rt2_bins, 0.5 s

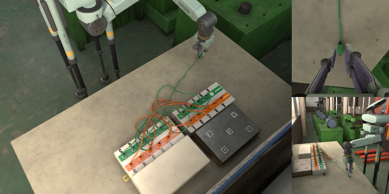R 604 435 48, -4 20 -98, -98 -21 0, 21. Base. Camera 1114 -344 1009, -41 32 -86, 60 80 1

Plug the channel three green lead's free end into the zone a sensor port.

0 129 128 110 128 128 127 210 128 128 128
